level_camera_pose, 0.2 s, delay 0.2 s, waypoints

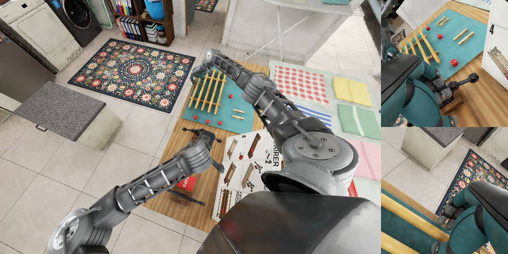R 52 687 664, 13 99 -5, -95 14 29, 28, tips 15 26 125, 23 69 126, 6 68 126, -10 40 66. L 74 574 169, 0 100 0, -39 0 -92, 28, tips 15 -25 125, 24 -68 125, 6 -68 125, -10 -40 66. Base. Camera 1589, 0 91 42, 100 0 0
R513672416513599495405514529028t500500500i500500500m500500500r500500500 L519643292500600500461500408028t500500500i500500500m500500500r500500500 B500500500

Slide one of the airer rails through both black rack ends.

R513673416513599496406514530028i500499500r500500499 L519644292500600500460500408028m500501500
